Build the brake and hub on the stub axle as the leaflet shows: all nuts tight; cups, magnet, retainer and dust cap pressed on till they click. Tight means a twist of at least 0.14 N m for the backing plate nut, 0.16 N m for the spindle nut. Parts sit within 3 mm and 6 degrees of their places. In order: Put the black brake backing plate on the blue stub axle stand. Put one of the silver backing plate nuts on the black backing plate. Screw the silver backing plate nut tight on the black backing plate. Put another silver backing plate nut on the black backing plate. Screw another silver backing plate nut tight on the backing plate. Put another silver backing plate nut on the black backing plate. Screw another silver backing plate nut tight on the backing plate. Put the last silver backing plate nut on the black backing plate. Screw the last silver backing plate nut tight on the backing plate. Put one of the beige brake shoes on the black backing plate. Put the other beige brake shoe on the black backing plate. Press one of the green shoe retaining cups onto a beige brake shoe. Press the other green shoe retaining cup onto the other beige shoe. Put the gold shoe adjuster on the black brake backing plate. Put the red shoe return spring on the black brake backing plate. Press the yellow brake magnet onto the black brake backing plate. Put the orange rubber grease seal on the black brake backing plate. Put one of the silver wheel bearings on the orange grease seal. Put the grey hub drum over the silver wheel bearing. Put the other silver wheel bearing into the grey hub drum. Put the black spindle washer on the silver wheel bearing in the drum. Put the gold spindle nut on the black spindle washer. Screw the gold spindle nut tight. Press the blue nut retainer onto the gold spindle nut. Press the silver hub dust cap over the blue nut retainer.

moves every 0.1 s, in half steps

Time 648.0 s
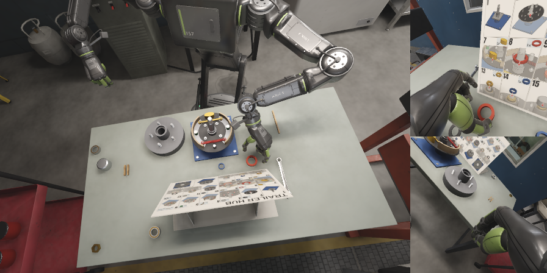C565 R365681408500600500540500408000t515546622i523549624m505547621r490543556l478542551e360615502 L524703321477591467421502561053t515499622i514406624m506456574r490460566l478461560e585635371

Lt503512501i501489500
Lt499508499
hold
hold
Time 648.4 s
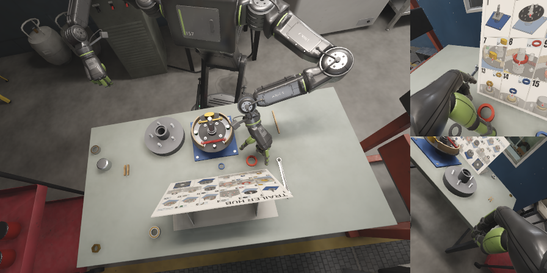C565 R365681408500600500540500408000t515546622i523549624m505547621r490543556l478542551e360615502 L524703321477591467421502561071t516512623i515395624m506456574r490460566l478461560e585635371

hold
hold
L501510502t500494502i500505502
L501520502t500483502i500518502
L501526502t500484501
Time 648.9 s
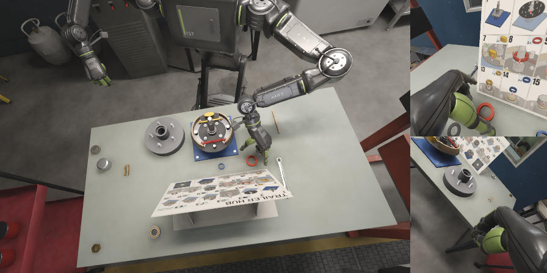C565 R365681408500600500540500408000t515546622i523549624m505547621r490543556l478542551e360615502 L524705321477591467421502561062t515506625i515402626m506456574r490460566l478461560e585636371

L503526501
L503524501t500499499
L501522502t500498500i500502500
L501514502i499500500
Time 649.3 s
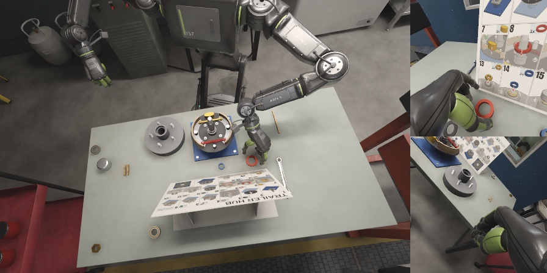C565 R365681408500600500540500408000t515546622i523549624m505547621r490543556l478542551e360615502 L524711321477591467421502561046t515496624i515413626m506456574r490460566l478461560e584639370

Li500499500
Li500499500
hold
L501500502
L501514504
